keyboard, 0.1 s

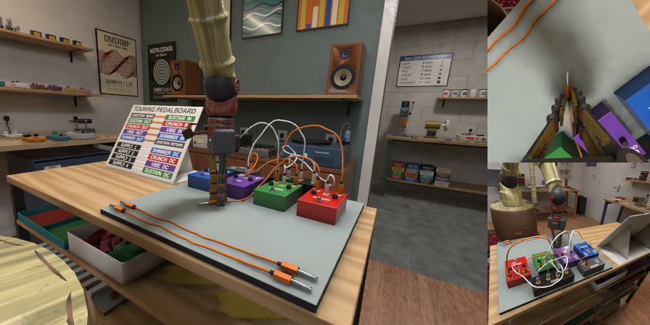R -54 220 607, 0 100 0, -33 0 95, 12. Camera 253, 1 20 98, 100 -4 0

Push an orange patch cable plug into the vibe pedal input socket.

> r11 x12
